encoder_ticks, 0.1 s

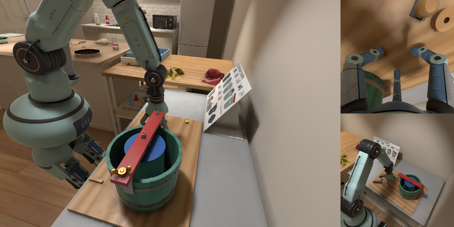R joints 5 32 116 2 25 -19, 421 -42 839, 0 0 -100, 98 21 0, 69, tips 0 -43 147, 37 21 146, -37 21 146. Torso joints 280. Base. Camera 496 -586 1295, -3 83 -56, 100 6 4
2109,2416,3362,2067,2328,1834,69,0,-43,147,37,21,146,-37,21,146,280,0,0,2048

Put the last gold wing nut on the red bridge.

2115,2410,3371,2069,2326,1826,70,0,-42,147,37,21,147,-37,21,146,280,0,0,2048
